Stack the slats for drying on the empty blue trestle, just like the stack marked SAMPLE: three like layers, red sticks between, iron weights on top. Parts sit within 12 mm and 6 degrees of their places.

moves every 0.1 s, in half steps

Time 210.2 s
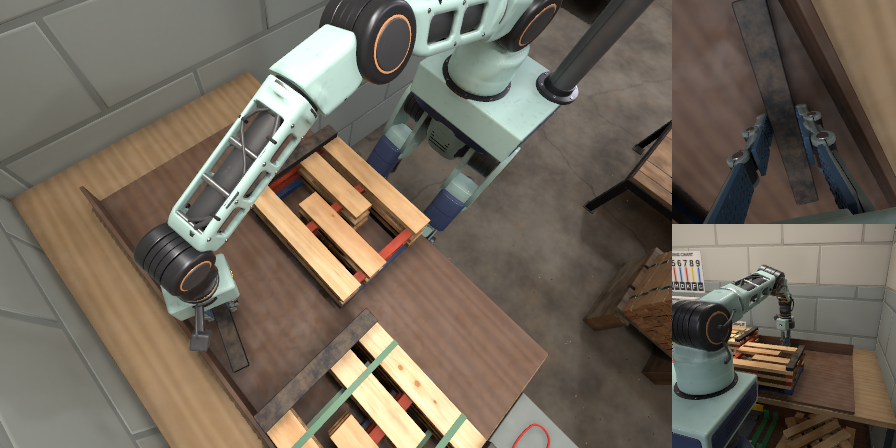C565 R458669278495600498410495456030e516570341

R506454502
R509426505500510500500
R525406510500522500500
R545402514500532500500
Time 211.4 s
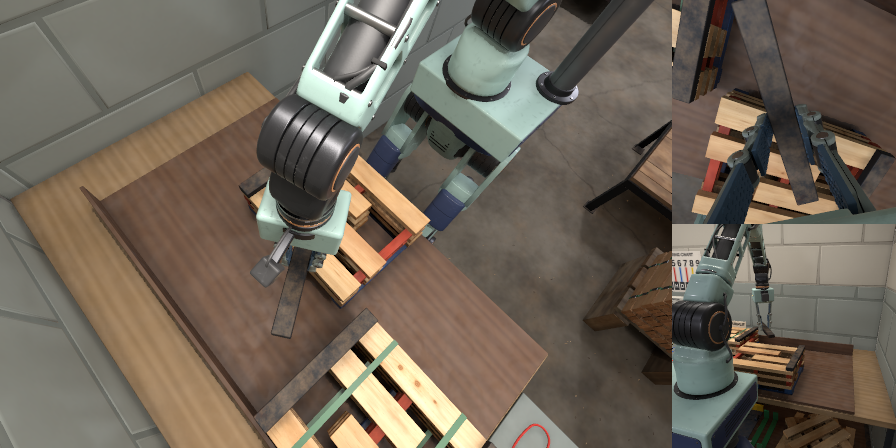C565 R499626290495600500403496523030e543519356

R598456530502536497500
R601466530501536498500
R602480531501536498500
R601502533501536498500
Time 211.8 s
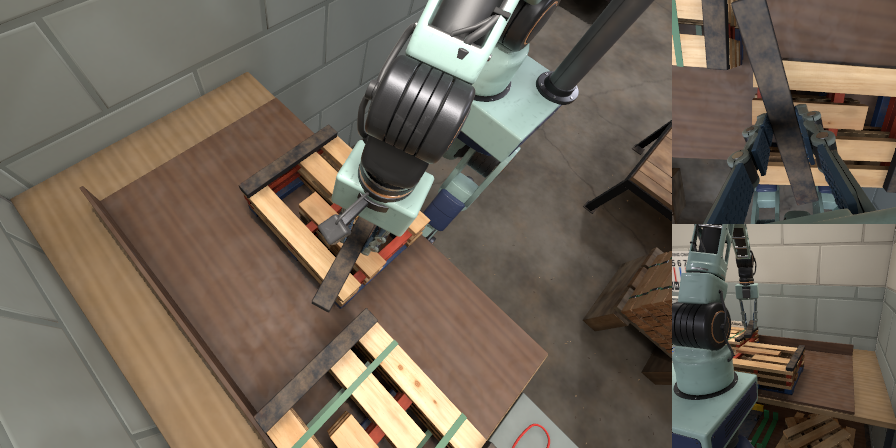C565 R521621297496600501413496550030e558509363

R594524529501534498500
R570548521501532498500
R545562514501530498500
R522558507501522498500
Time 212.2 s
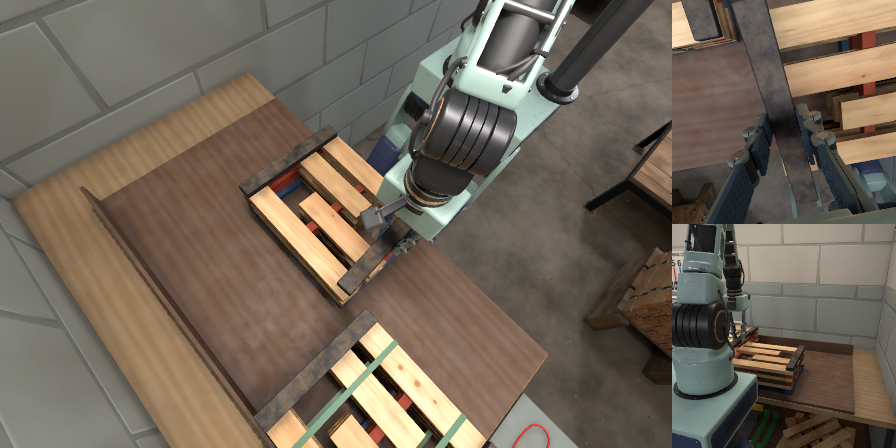C565 R535634301497600502428497569030e564507363

R508538503501514498500
R503516502500508497500e485508493
hold
hold
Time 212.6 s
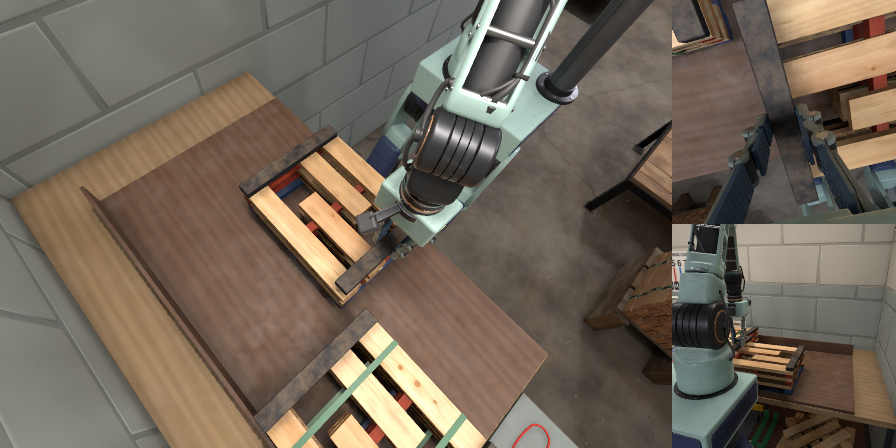C565 R535638301499600502431498573030e561509361

hold
hold
R500494500
R498502499
R498514496
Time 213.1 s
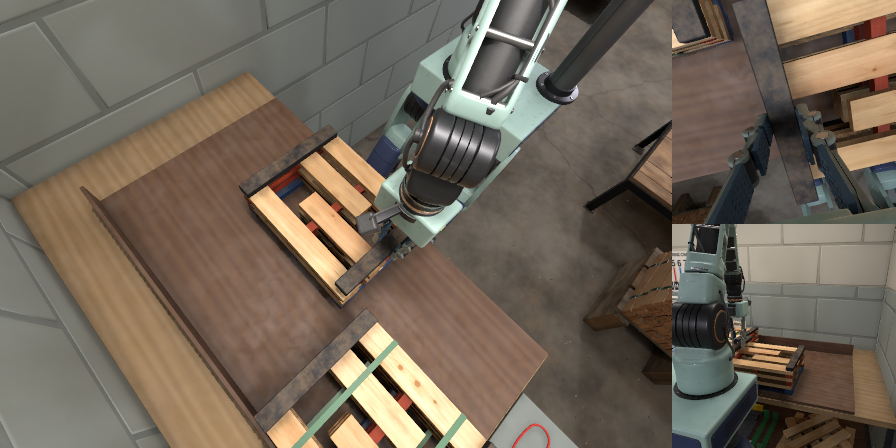C565 R535639301499600502431498573030e561509360

R498522496
R500518497
R502512501
R502504501
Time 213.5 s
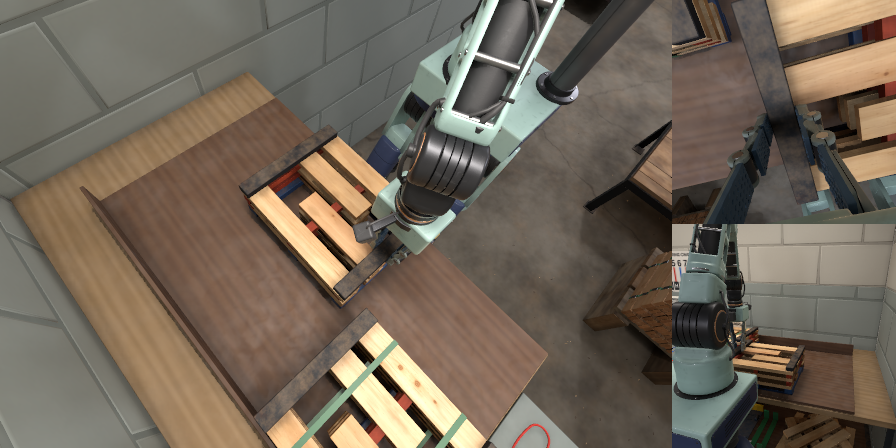C565 R535643300498600502431498572030e559511357

R502504501500500500515
R500502500500500500514
hold
hold
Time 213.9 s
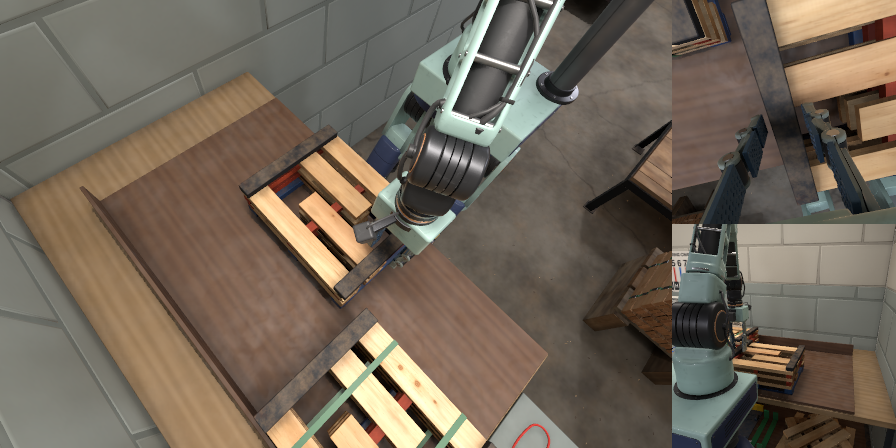C565 R535644300498600502431498572044e559512357

hold
hold
R500486500
R500466503
R502446514
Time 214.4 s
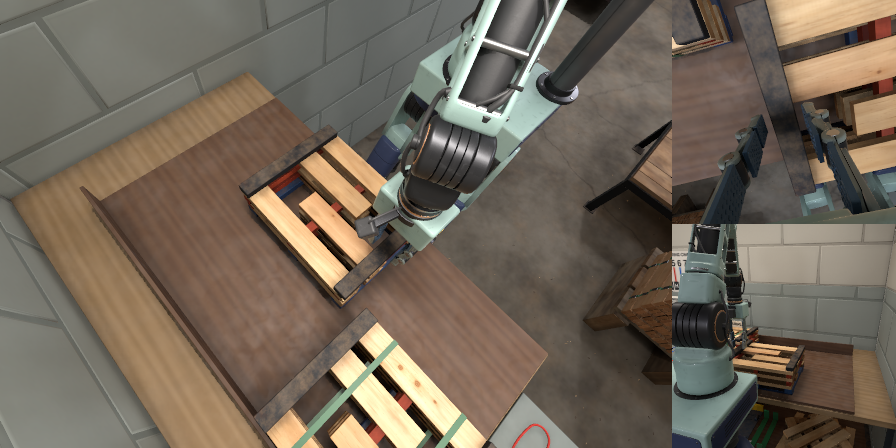C565 R535639301498600502431498572044e560510359

R499432527500500500540
R499422540498500499540
R500418548498500499540
R500418556500500497540
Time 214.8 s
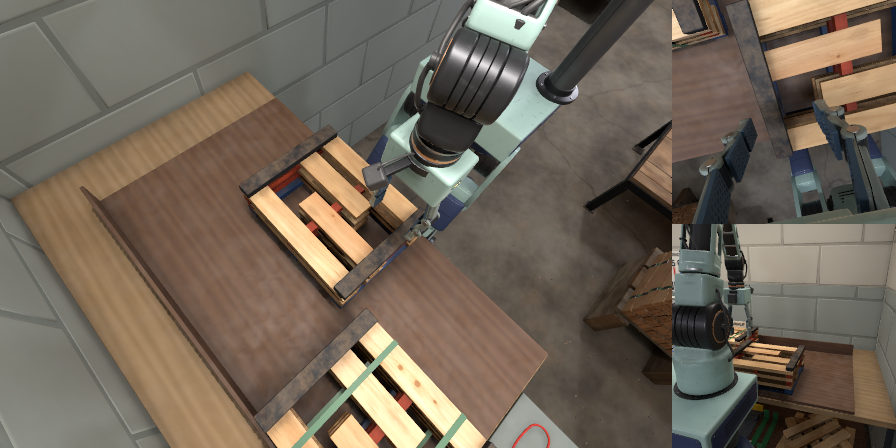C565 R535621310498600500431499572076e569503373

R499420560501500498540
R499432560501500498540
R500446556501500498540
R499466544
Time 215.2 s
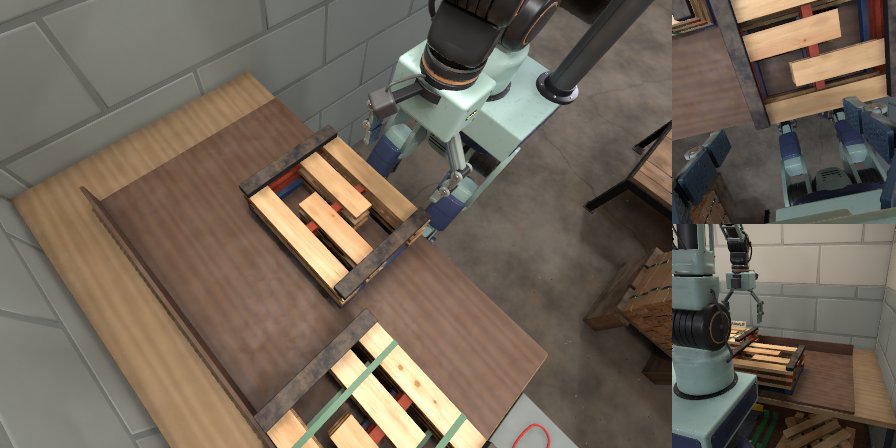C565 R535607323499600499431500572132e581499387

R500482533501500498500
R499492517
hold
hold
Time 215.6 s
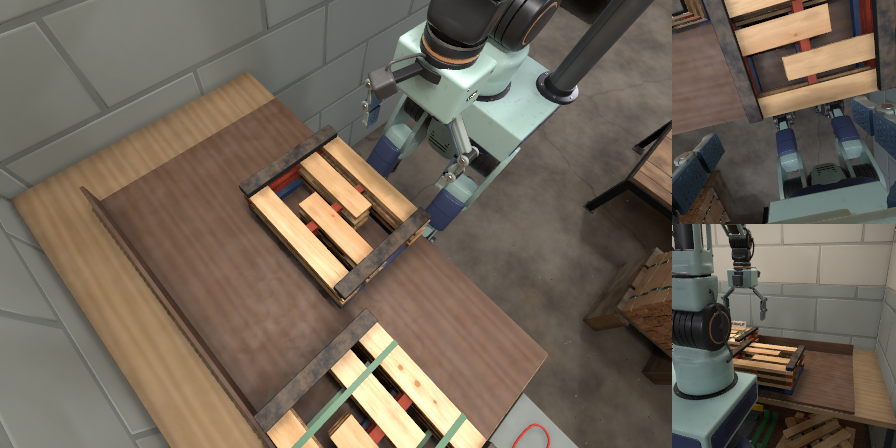C565 R535606326500600499431500572137e584499390

R500502500
hold
hold
hold
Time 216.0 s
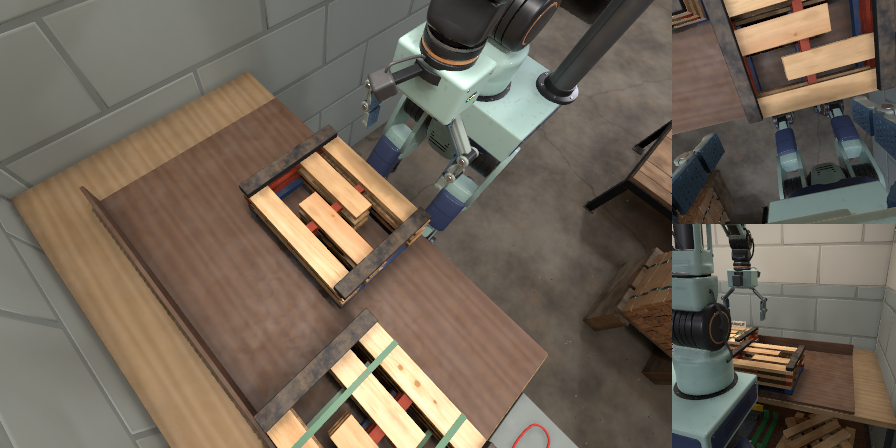C565 R535606326500600500431500572137e583499390

hold
hold
hold
hold
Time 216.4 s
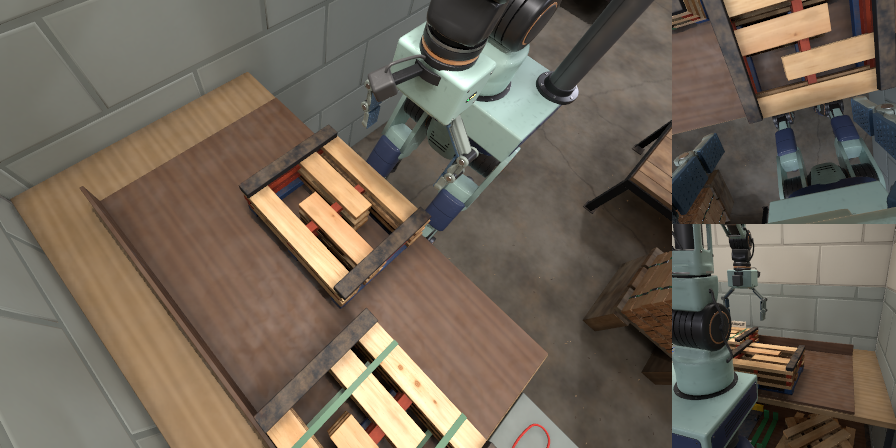C565 R535606326500600500431500572137e583499390

done
